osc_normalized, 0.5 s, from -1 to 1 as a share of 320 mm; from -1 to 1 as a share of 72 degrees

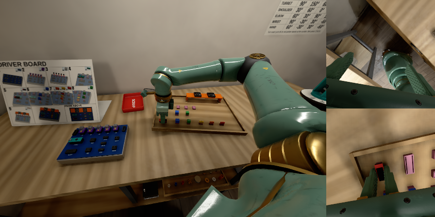R 478 -279 31, 0 0 -100, 75 -66 0, 15. L 452 359 237, 0 0 -100, 0 -100 0, 110. Base. Head -38 40. Camera 182 -52 412, 61 -47 -64, -61 -79 0

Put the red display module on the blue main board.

[0.002, -0.002, 0.084, 0.000, 0.000, 0.000, 1.00, 0.000, 0.000, 0.000, 0.000, 0.000, 0.000, -1.00, 0.000, 0.000, 0.000, 0.000, 0.000]
